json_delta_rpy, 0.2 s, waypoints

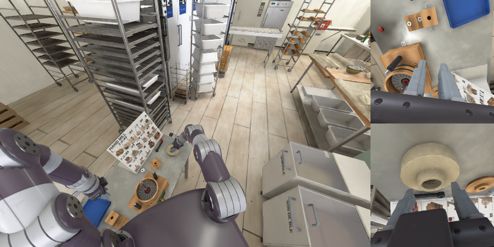R 588 -153 64, 27 46 -85, -86 51 1, 68. L 331 277 281, 0 0 -100, 94 34 0, 25. Base. Camera 17 -30 979, 63 -27 -73, -39 -92 0

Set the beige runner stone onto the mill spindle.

{"right": {"position": {"x": -0.4, "y": -0.3, "z": -16.0}, "rotation": {"roll": 0.0, "pitch": -0.1, "yaw": 0.1}}, "left": {"position": {"x": 0.0, "y": -0.1, "z": 0.0}}}
